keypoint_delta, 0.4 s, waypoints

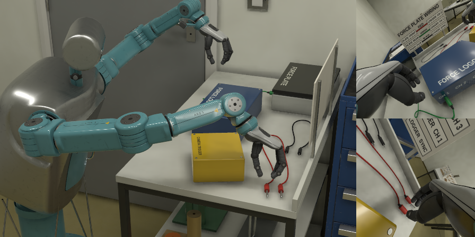R 238 873 1452, -3 97 -26, 99 0 -11, 22, tips 15 28 124, 21 66 126, 4 65 125. L 134 755 2058, 4 99 -16, -95 9 31, 24, tips 15 -27 124, 21 -66 125, 4 -66 125. Base. Camera 929, -1 43 90, 100 2 0

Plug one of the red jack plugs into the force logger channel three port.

R505540501495498500486501501t500500500i500500499m500500500 L500500500496501502504500499t500500500i500499500m500499500
